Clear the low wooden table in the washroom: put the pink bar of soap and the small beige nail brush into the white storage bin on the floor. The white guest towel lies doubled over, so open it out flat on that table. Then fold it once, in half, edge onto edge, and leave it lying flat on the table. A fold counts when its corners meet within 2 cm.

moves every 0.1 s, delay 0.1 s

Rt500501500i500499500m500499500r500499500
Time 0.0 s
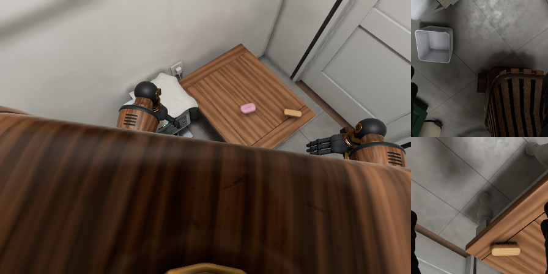C569 R628704314500600500401500515126t500425645i523574647m500574647r477574647e605625234 L454701346500600500599500485126t500576645i523426647m500426647r477426647e442636261 E508569

R501499503500502500500t500509500i500491500m500491500r500491500 L500500500500507500500
R501497507500505500500t500512500i500488500m500488500r500488500 L500500500500518500500
R502495511500507500500t500511500i500489500m500489500r500489500 L500500500500530500500
R502494515500509499500t500509499i500490499m500490499r500490499 L500500500500540500500
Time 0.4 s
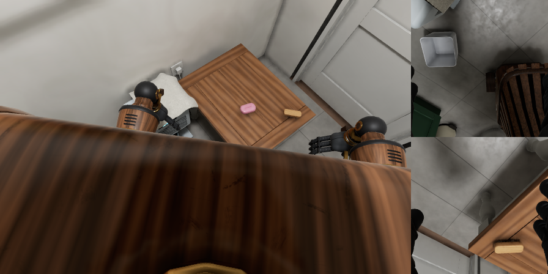C569 R628703316500600500402500520112t500434646i523564647m500564647r477564647e605625236 L454701346500600500594500467126t500576645i523426647m500426647r477426647e442636262 E508569

R502494517501510499500t500507499i500489499m500489499r500489499 L500499500500546500500
R503493518501511500500t500506500i500489500m500489500r500489500 L500499499500549500500
R503492518500512500500t500506500i500488500m500488500r500488500 L500500499500551500500
R503492519500512500500t500507500i500487500m500487500r500487500 L500500500500551500500
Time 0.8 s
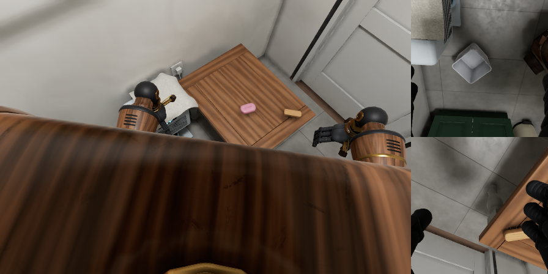C569 R630701324501600501406500535092t500441645i523551647m500551647r477551647e604625242 L454701346500600500550500413126t500576645i523426647m500426647r477426647e442636261 E508569

R502491520501512499500t500508500i500489500m500489500r500489500 L500500500500551500500
R502490521501513499500t500509500i500495500m500495500r500495500 L500500500500551500500
R501489521500513500500t500510499i500497500m500497500r500497500 L500500500500549500500
R501489520500512500500t500510500 L500499500500545500500
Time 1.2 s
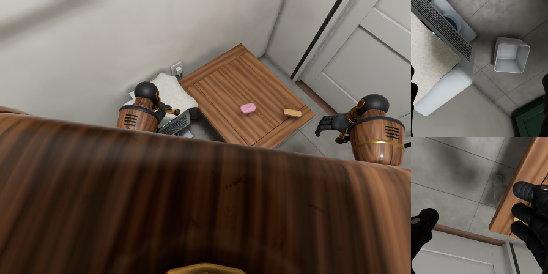C569 R631697333501600501415501553074t500449645i523540647m500540647r477540647e603624251 L454702346500600500475500403126t500576645i523426647m500426647r477426647e442636261 E508569

R501489521501512500500t500501500i500498500m500498500r500498500 L504499503500537499500t500493500i500507500m500507500r500507500
R501488521501513500500t500510499i500493499m500493499r500493499 L514499511501527496500t500488500i500512500m500512500r500512500
R500487521500513500500t500504500i500499500m500499500r500499500 L523498518501519493500t500488500i500512500m500512500r500512500
R500487521500513500500t500510499i500496500m500496500r500496500 L526497521502516493500t500490500i500511500m500511500r500511500
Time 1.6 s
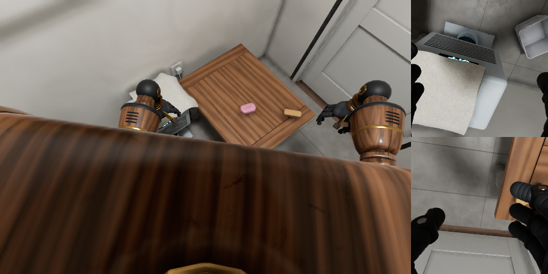C569 R631692342501600502427500568062t500457645i523537646m500537646r477537646e602623260 L459701350504600501431504428115t500568645i523435647m500435647r477435647e443636263 E508569

R500486522501513500500t500501500i500503500m500503500r500503500 L526497520502515493500t500493500i500511500m500511500r500511500
R499485521501513500500 L526496519502515492500t500494500i500511500m500511500r500511500
R498484521500513500500i500503500m500503500r500503500 L527495519503516492500t500494500i500504500m500504500r500504500
R498483521500513501500 L527495519504516493500t500493500i500504500m500504500r500504500
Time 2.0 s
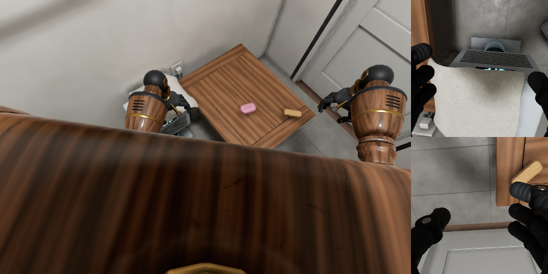C569 R631686350501600502440499580059t500461645i523537646m500537646r477537646e601620269 L469700357514599501418512444096t500560646i523446647m500446647r477446647e448634272 E508569

R498483521501513501500 L527494518504516493500t500492499i500503500m500503500r500503500
R497483521500513500500 L527492518504515492500t500498500i500504500m500504500r500504500
R497482521500513500500 L527491518505515493500t500501500i500501500m500501500r500501500
R497480521501513500500 L527490517505515493500t500499500
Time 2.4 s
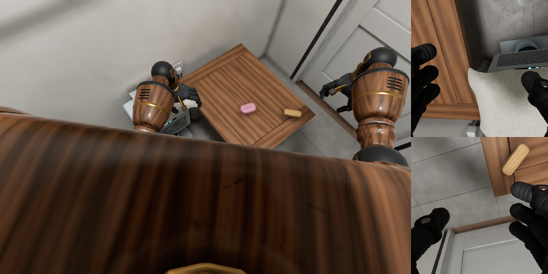C569 R630678361501600502459499591061t500460645i523539646m500539646r477539646e599615279 L483697366527596502409526469085t500553645i523451647m500451647r477451647e452632280 E508569

R496479520500513501500 L528489516505515493500t500487500i500507500m500507500r500507500
R496479519500513501500 L528488516506515493500t500498500i500500499m500501500r500500499
R496478520500513500500 L528488516507515493500t500494500i500503500m500503500r500503500
R495477520500513500500 L527487516507515493500t500503499i500497500m500497500r500497500
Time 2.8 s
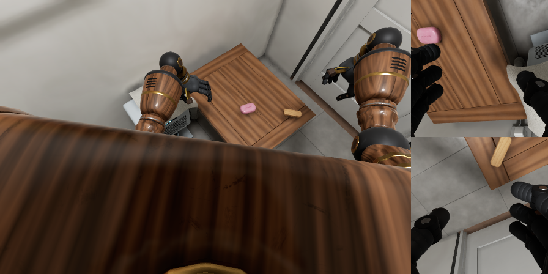C569 R628670369500600502476498597061t500460645i523539646m500539646r477539646e598609287 L494693373536593502407536490076t500548646i523454647m500454647r477454647e457628288 E508569

R494476519500513500500 L527486515507515493500t500502499
R494476518500513500500 L527485514507515493500
R495476518501512500500 L528484513507515493500
R495476517500512500500 L528483513508514493500
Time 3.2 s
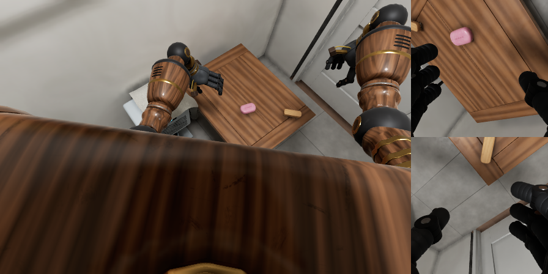C569 R626659378501600502499498600061t500460645i523539646m500539646r477539646e596602296 L508686380547588502413546519081t500550645i523452647m500452647r477452647e461624295 E508569

R494477515500511501500 L528483513508514494500
R495479513500510501500 L527483512509514494500
R496482511500509500500 L527481511509514493500
R496485509500507500500 L527481510509513494500
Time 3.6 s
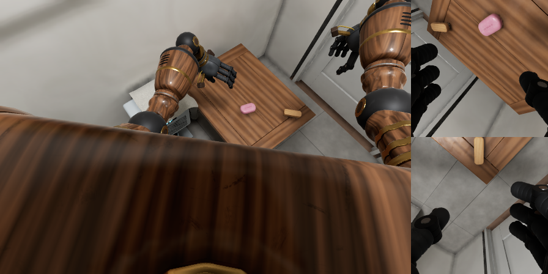C569 R624650385500600502515498599061t500460645i523539646m500539646r477539646e594595303 L520679386556583502425550543082t500551645i523451647m500451647r477451647e466618302 E508569

R497489506500505500500 L527479510510513494500
R499494503 L527479509510513494500
L527479509510513494500
L526478508510513494500
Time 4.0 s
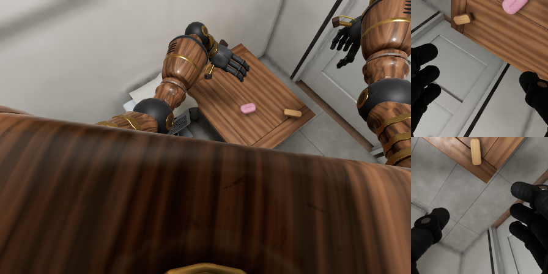C569 R623646387500600502521498598061t500460645i523539646m500539646r477539646e594591306 L533670390564577501440548564082t500551645i523451647m500451647r477451647e470612308 E508569

L526477507510513494500
L526477506511513494500
L526477506511513494500
L525476505511512494500
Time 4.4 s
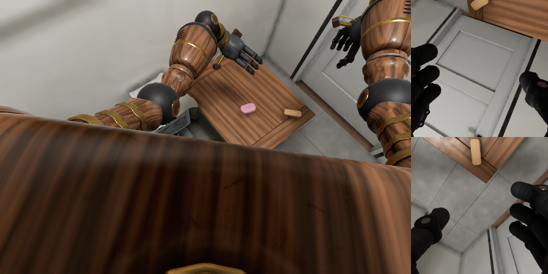C569 R623646387500600502521498598061t500460645i523539646m500539646r477539646e594591306 L545660393570571499459541582082t500551645i523451647m500451647r477451647e474605313 E508569

L524476504511511494500
L522478503510511495500
L519481502509510496500
L515485502508507496500
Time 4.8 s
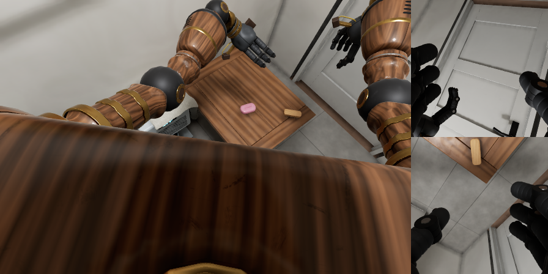C569 R623646387500600502521498598061t500460645i523539646m500539646r477539646e594591306 L555650395576565498478529593082t500551645i523451647m500451647r477451647e478597318 E508569

L510490501505504497500
L505495500502502499500
hold
hold
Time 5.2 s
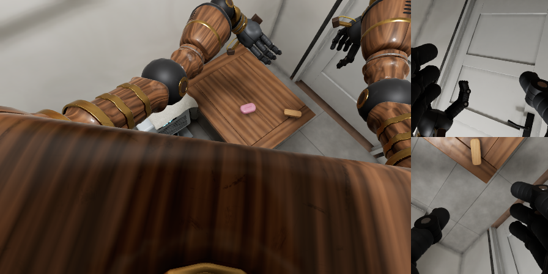C569 R623646387500600502521498598061t500460645i523539646m500539646r477539646e594591306 L559646396577563497484524596082t500551645i523451647m500451647r477451647e480593320 E508569

hold
R500500500
R500502500 L499502500
R499505500e500507500 L499505500e500507500
R499509500e500512500 L500509499e500513499
R500513500e500515500 L500513499e500515499
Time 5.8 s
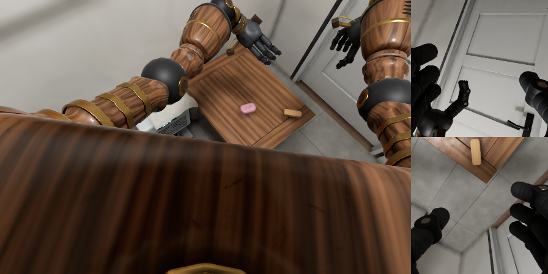C569 R623646387500600502521498598061t500460645i523539646m500539646r477539646e594592306 L559647396577563497484524596082t500551645i523451647m500451647r477451647e480594320 E508569

R500515500e500516500 L501514500e500515500
R500518499e500519500 L500518500e500518501
R500521499e500521500 L500521500e500519501
R500524500e500521500 L500524500e499519502
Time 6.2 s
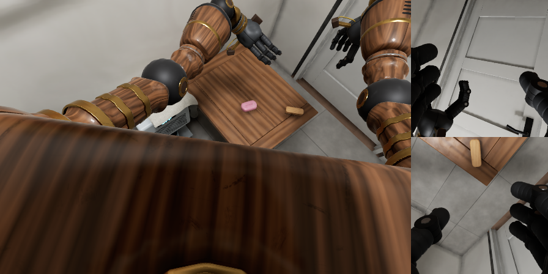C569 R623646387500600502521498598061t500460645i523539646m500539646r477539646e593591306 L559647395577563497484524596082t500551645i523451647m500451647r477451647e480593320 E508569

R500524500e500521500 L500524500e499519502
R500522500e500521500 L499522500e499520501
R500521500e500521500 L499521500e500520501
R500520500e500521500 L500521499e500521500
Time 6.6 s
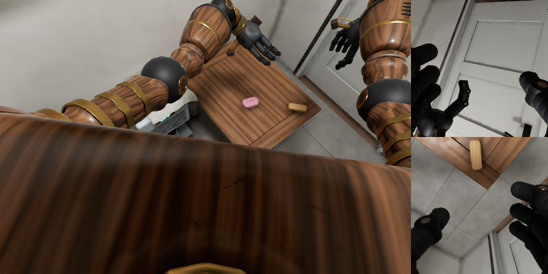C569 R623648387500600502521498598061t500460645i523539646m500539646r477539646e593591305 L559648396577563497484524596082t500551645i523451647m500451647r477451647e480593320 E508569

R500519500e500521500 L500520499e500521500
R500520500e500521500 L500520499e500520500
R500519499e500521500 L500519500e500520500
R500520499e500521500 L500520500e500521500
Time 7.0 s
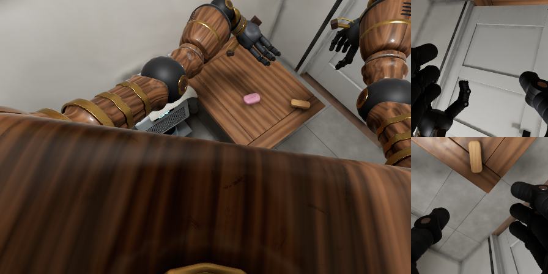C569 R623648387500600502521498598061t500460645i523539646m500539646r477539646e593592306 L559648396577563497484524596082t500551645i523451647m500451647r477451647e480594321 E508569

R500521500e500521500 L500521499e500521500
R500520500e500520500 L500520499e500521500
R500518500e500520500 L500519500e500520500
R500518500e500521500 L500518500e500521500
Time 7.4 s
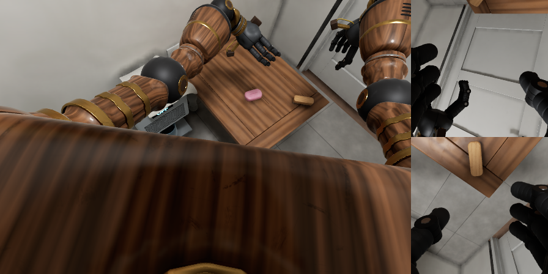C569 R623648387500600502521498598061t500460645i523539646m500539646r477539646e593591306 L559648395577563497484524596082t500551645i523451647m500451647r477451647e480593320 E508569

R500520500e500521500 L500520500e500521500
R500520500e500521500 L500520499e500521500
R500519500e500521500 L500519500e500520500
R500520499e500521500 L500520500e500520500
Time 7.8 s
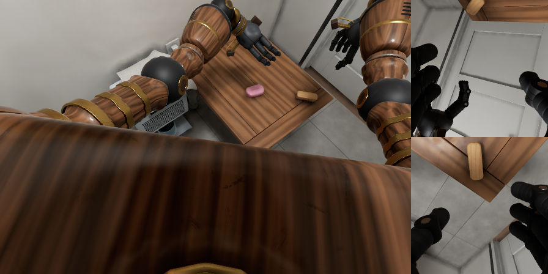C569 R623648387500600502521498598061t500460645i523539646m500539646r477539646e593592306 L559648396577563497484524596082t500551645i523451647m500451647r477451647e480594321 E508569

R500520499e500521500 L500520500e500521500
R500521500e500521500 L500521500e500521500
R500522500e500522500 L500522499e500521500
R499521500e500521500 L500520500e500521500
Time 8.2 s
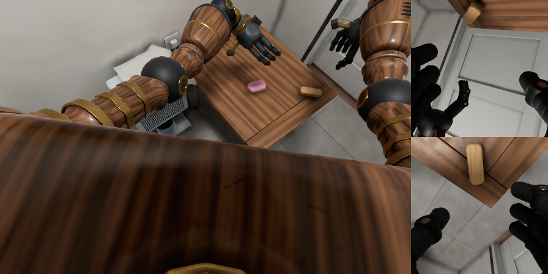C569 R623647387500600502521498598061t500460645i523539646m500539646r477539646e594591306 L559648396577563497484524596082t500551645i523451647m500451647r477451647e480593321 E508569

R499520500e500521500 L500520500e500521500
R500520500e500521500 L500521500e500521500
R500521500e500522500 L500521499e500522500
R500520499e500522499 L500520500e500522500
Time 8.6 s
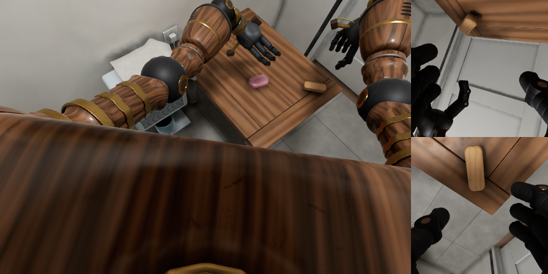C569 R623648387500600502521498598061t500460645i523539646m500539646r477539646e593591306 L559648396577563497484524596082t500551645i523451647m500451647r477451647e480592321 E508569

R500521499e500522499 L500521500e500521500
R500520500e500521500 L500520500e500521500
R500520500e500521500 L499520500e500522500
R500521500e500521500 L499521499e500521500
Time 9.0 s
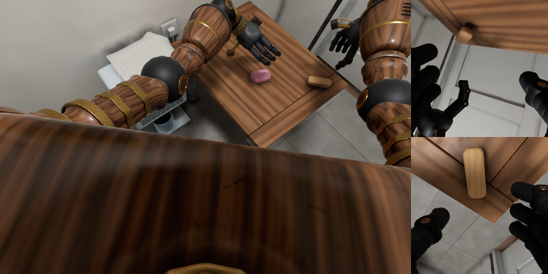C569 R623648387500600502521498598061t500460645i523539646m500539646r477539646e593591306 L559648396577563497484524596082t500551645i523451647m500451647r477451647e480592321 E508569

R500521500e500520500 L500520499e500520500
R500519500e500520500 L500519500e500520500
R500519500e500521500 L500519500e500521500
R500519500e500521500 L500519500e500521500
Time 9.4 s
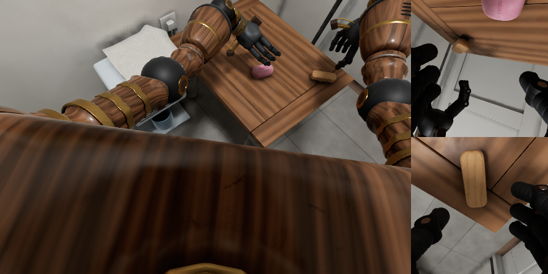C569 R623648387500600502521498598061t500460645i523539646m500539646r477539646e593591306 L559648396577563497484524596082t500551645i523451647m500451647r477451647e480593321 E508569

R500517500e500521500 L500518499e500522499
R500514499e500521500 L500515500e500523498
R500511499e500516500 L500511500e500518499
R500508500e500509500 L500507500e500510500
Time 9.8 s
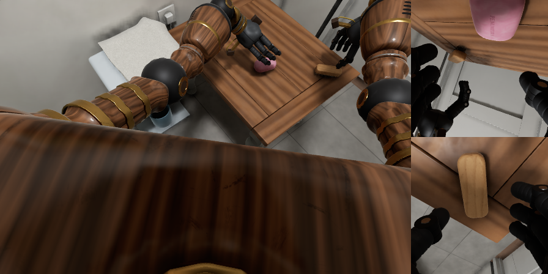C569 R623646387500600502521498598061t500460645i523539646m500539646r477539646e594591306 L559647396577563497484524596082t500551645i523451647m500451647r477451647e480593320 E508569

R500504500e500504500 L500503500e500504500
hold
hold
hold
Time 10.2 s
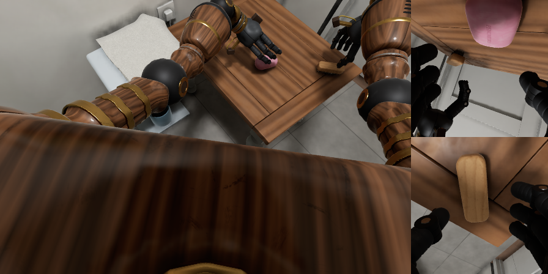C569 R623646387500600502521498598061t500460645i523539646m500539646r477539646e594591306 L559646396577563497484524596082t500551645i523451647m500451647r477451647e480593320 E508569

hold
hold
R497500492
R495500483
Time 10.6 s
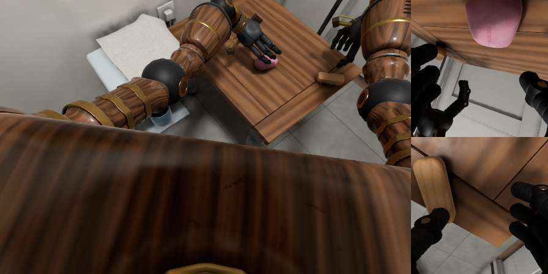C569 R623646387500600502521498598061t500460645i523539646m500539646r477539646e594591306 L559646396577563497484524596082t500551645i523451647m500451647r477451647e480593320 E508569

R493500478 L500500499
R492499476
R493500479 L500500500
R494500485 L499500500
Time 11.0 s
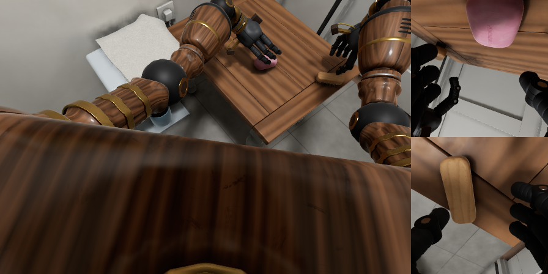C569 R620646379501600502521498598061t500460645i523539646m500539646r477539646e594603297 L559646396577563497484524596082t500551645i523451647m500451647r477451647e480594320 E508569

R497500492
R499500497
hold
hold
L501500500
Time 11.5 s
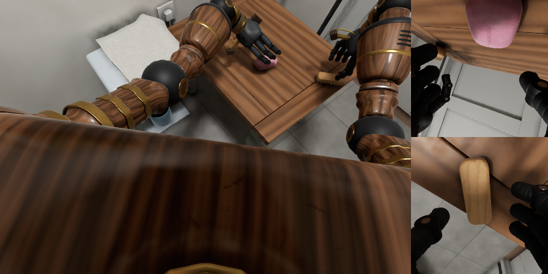C569 R618646374501600502521498598061t500460645i523539646m500539646r477539646e594606293 L558646396577563497484524596082t500551645i523451647m500451647r477451647e480594320 E508569

R501504499e501505500 L501505500e500503501
R501513500e500513500 L500513500e500512501
R500521500e500520500 L500521500e500519501
R499524500e499522500 L500524500e500520501
